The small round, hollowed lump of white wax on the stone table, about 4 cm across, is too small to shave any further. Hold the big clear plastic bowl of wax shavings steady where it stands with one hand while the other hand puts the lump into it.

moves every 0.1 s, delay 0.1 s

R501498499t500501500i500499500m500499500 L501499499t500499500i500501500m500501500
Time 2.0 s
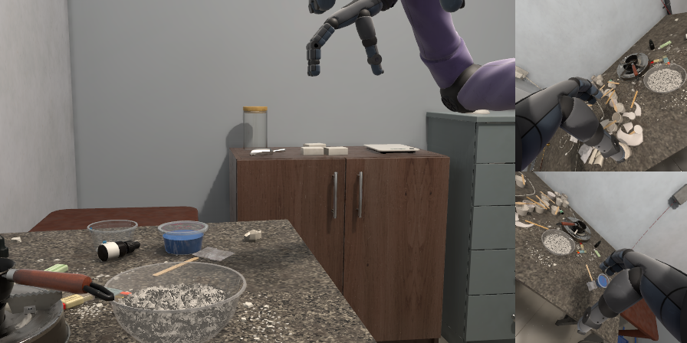C509 R534491469499600500401499489083t517489604i526592607m507592607e598499508 L525483359499600500599501512083t517511604i526408607m507408607e554470292

R500500501t500511501i500488500m500488500 L500500500t500489501i500512500m500512500
R498502503t500510503i500493502m500496501 L499502502500501500500e501498498
R495506507t500506501i500496500m500496500 L496506504501503501500t500486501i500511500m500511500e502496496
R492510512t500504500i500497500m500497500 L493510507501504502500t500487500i500511500m500511500e502496496
R487514517t500500499i500498499m500498499 L490515510501506502500t500488500i500512500m500512500e501498498
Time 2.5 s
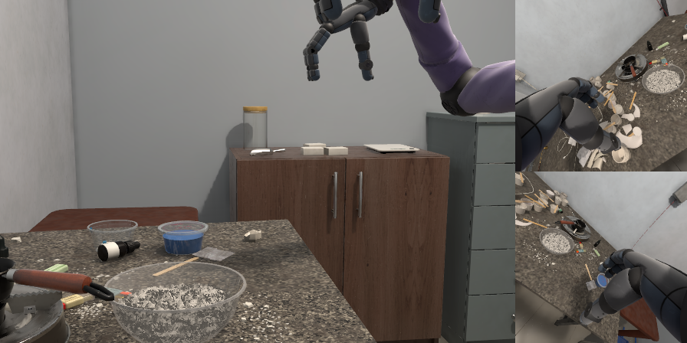C509 R532493471499600500401499489072t517497607i526585607m507585607e598501508 L523485360498600501600502509061t517497606i526421607m507421607e554469291

R484517521i500497500m500497500 L487519513501508502500t500495500i500504500m500502500e501497500
R482519523t500500499i500497500m500497500 L484522515501509502500t501482498i500512498m500506499e499502502
R480522525t500510501i500492500m500496500 L483525516501510503500t500494499i500505499m500503499e496510504
R479525527t501527499i500481498m500490499 L482528518502511503500t501482497i500516497m500509499
R478527528t500506501i500496500m500498500 L481530519502512503500t499507501i500499501m500499501
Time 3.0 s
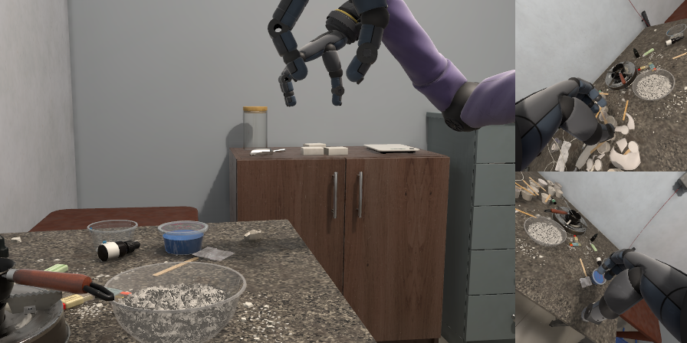C509 R522504484500600499401500489058t517504607i526578607m507578607e598508507 L515497368495600502600506493032t517480605i526433606m507433606e554469291

R478528528t500491499i500505500m500505500 L481532518502513503500i500497501m500497501
R479529528 L482532518502513504500
R480530526 L483532518502514504500t500505500
R481531525 L484532517502514504500
R483530523 L485531516502514504500e497522505
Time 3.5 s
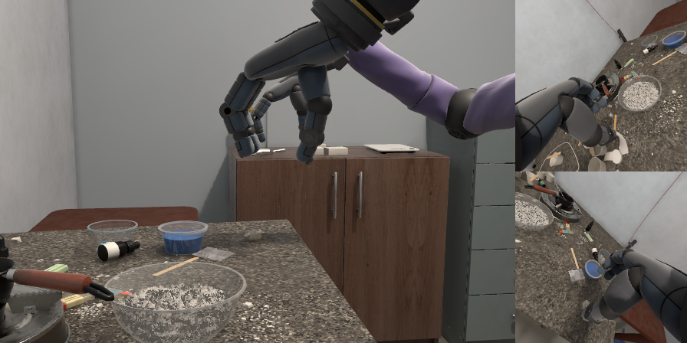C509 R509521499500600499401500489063t517501606i526580607m507580607e598511507 L504515379490599507594511469039t516487606i526432607m507432607e550483295

R484529520 L486531515502514504500
R486528517 L488529514502514504500
R489527515 L489529512502514504500e499528507
R491526512 L490527511502513504500
R493524510 L491526510502513504500
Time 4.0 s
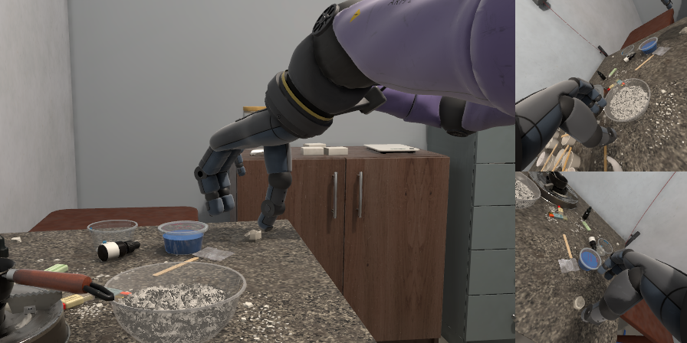C509 R501537509500600499401500489064t517500606i526580607m507580607e596510506 L496532387486598513582519446040t516488605i526432607m507432607e549495297

R495522507 L493524508502512503500
R497521505 L494522505502511503500
R499519503 L495519504501510503500
R500516502 L496516504501509503500
R501514501 L498513503501507502500
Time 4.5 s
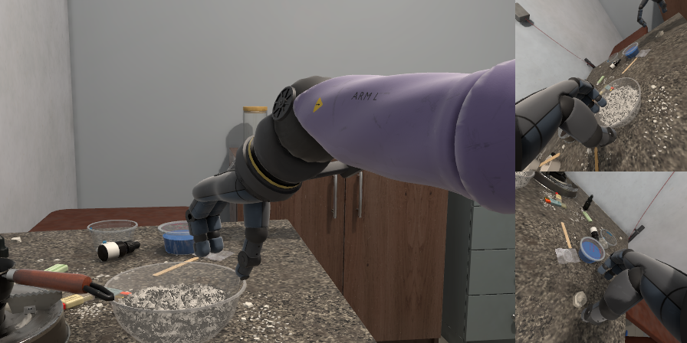C509 R498550513500600500401500489064t517500606i526580607m507580607e593514505 L492545391484597518568524431040t516488605i526432607m507432607e550505300

R501511500 L499510501501506502500
R501507500 L499507501501505501500
R501503499 L500504500
R502501499 L501502500500502500500
hold
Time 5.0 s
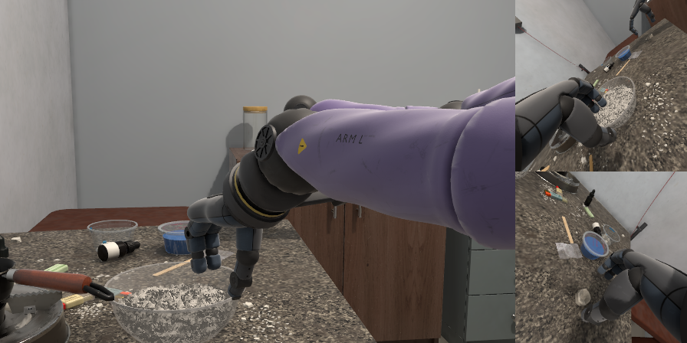C509 R497555513499600500401499489064t517500606i526580607m507580607e593517504 L491550392484596521561527425040t516488605i526432607m507432607e550508302

hold
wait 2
L502498499
R503497498 L503497498
R503496498
hold
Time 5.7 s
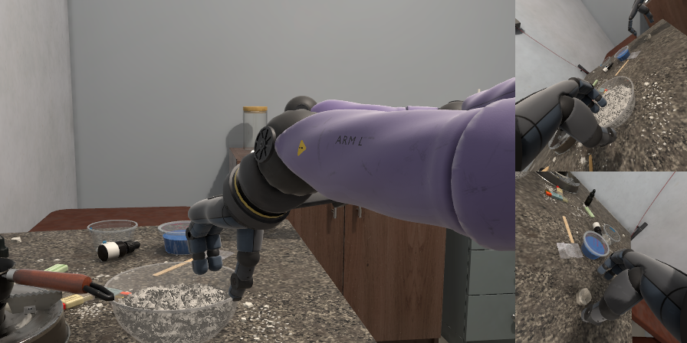C509 R498555513500600500401500489064t517500606i526580607m507580607e593517504 L491550392484596521560526425040t516488605i526432607m507432607e550508301

R502498499 L502498499
hold
Ri500499500m500499500 Lt500498500i500501500m500501500
Rt500504500i500496500m500496500 Lt500494500i500505500m500505500
R502500499500498500500 L501500500
R502502499500496500500t500504500i500496500m500496500 L501502500t500495500i500505500m500505500
R502504499500494501500t500504500i500497500m500498500 L501504501t500499500i500502500m500501500
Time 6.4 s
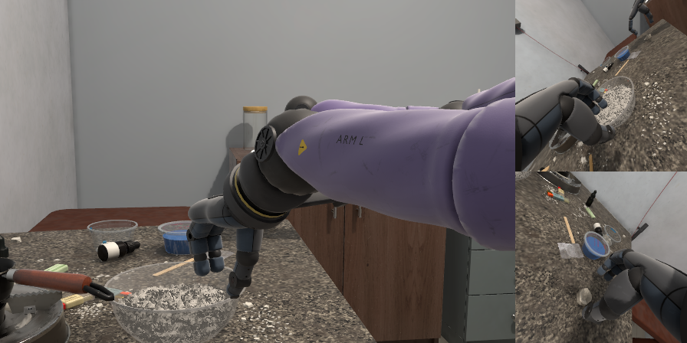C509 R498555513500600500401500487058t517503606i526577607m507577607e593517504 L491550392484596521560527425031t517483606i526437607m507437607e550508301

R502506500500491501500t500515500i500490499m500494500 L500505501t501491498i500507498m500504499
R501508500500490500500t500505500i500496500m500498500 L500506502t500499500i500501500m500501500
R501509499500489500500t500497500i500502500m500502500 L500507502t501489498i500509498m500505499
R501509499501488500500i500504500m500504500 L500508503t500501500i500501500m500499500
R502510500501487500500 L500508503t500492498i500507498m500503499
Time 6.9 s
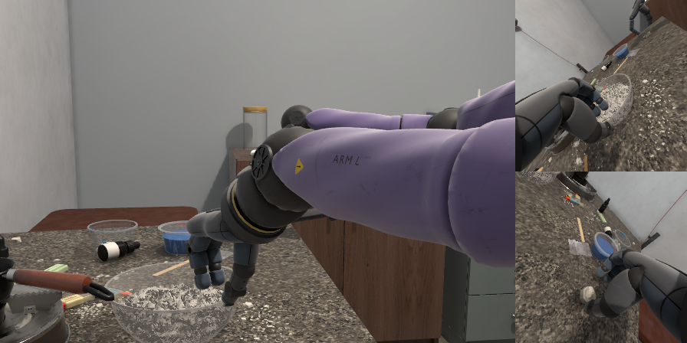C509 R498560513499600499405499470049t517509606i526573607m507573607e590520502 L490554394484596521560526425017t517475605i526442606m507442606e551510303

R502510500500487500500 L500509502t499505501i500497501m500497501e501502507
R501510499500488500500 L499508501
R501509499500488500500 L499507502m500497501
R501508499500490500500 L501507501
R501507499500491500500 L501506500
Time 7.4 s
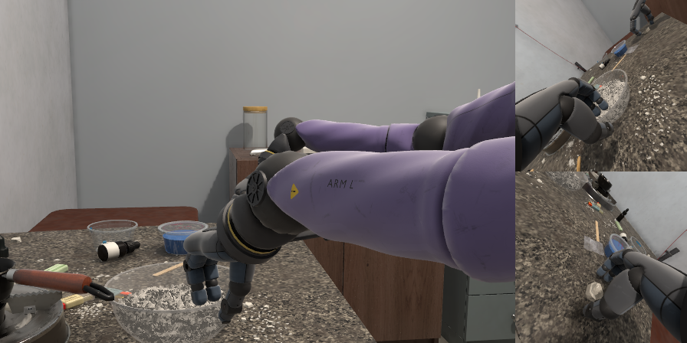C509 R498566513499600499414499448054t517506606i526575607m507575607e583523498 L489559395484596521560526425023t516479605i526440606m507440606e551512307

R502505499500493500500 L500504500
R502502499500496500500 L501502500
R502500499500498500500 L502500500
hold
hold
